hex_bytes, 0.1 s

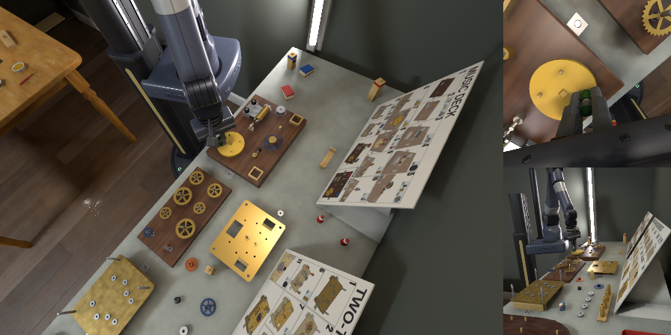R -149 655 397, 0 100 -1, -91 -1 -42, 13. Base. Camera 720, -7 90 42, 100 8 0

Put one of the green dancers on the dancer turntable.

8047FF815800800800EEA800800800
